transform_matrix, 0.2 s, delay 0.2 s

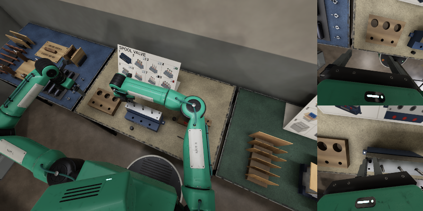R 502 230 136, 0 0 -100, 18 -98 0, 19. L 434 519 231, 0 0 -100, -10 -100 0, 110. Base. Camera 209 -113 942, 36 18 -92, 31 -95 -7
right matrix: 0.983 0.184 0.003 0.502 0.184 -0.983 0.003 0.230 0.004 -0.002 -1.000 0.136; gripper: 0.019
left matrix: 0.995 -0.099 0.001 0.434 -0.099 -0.995 -0.003 0.519 0.001 0.003 -1.000 0.231; gripper: 0.110
base: 0.000 0.000 0.000

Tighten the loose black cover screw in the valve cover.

right matrix: 0.980 0.200 0.002 0.501 0.200 -0.980 0.002 0.229 0.003 -0.001 -1.000 0.136; gripper: 0.000
